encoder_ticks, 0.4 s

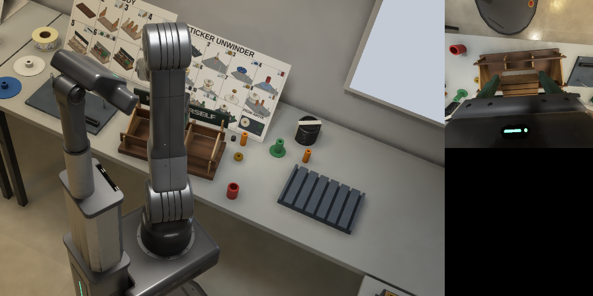R joints -66 22 110 0 48 29, 262 293 211, 0 0 -100, -60 80 0, 86. Torso joints 473. Base. Camera -449 -678 1507, 46 46 -76, 79 -60 11
1298,2296,3298,2046,2599,2382,86,473,0,0,2048

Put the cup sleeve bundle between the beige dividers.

1299,2311,3303,2045,2578,2381,76,473,0,0,2048
